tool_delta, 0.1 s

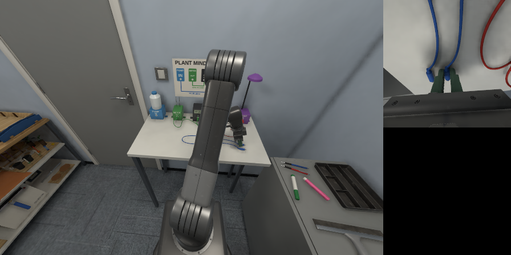R 301 611 560, 35 93 -8, 22 0 98, 12. Base. Head 1 41. Camera 1505, 0 65 76, 100 0 0

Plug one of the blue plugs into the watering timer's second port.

R500500500500500500488 B500500500
